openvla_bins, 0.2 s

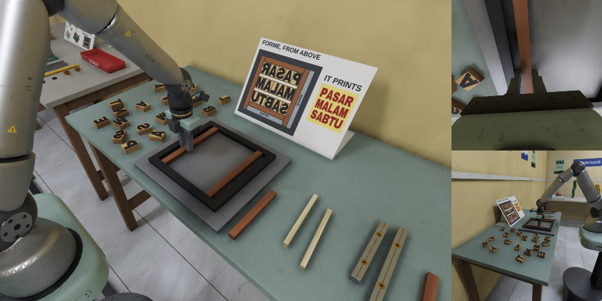R -128 -18 853, 1 76 65, 74 44 -51, 24. Base. Camera 587, -1 -75 -66

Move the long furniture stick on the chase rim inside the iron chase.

131 123 121 128 128 128 55 128 128 128
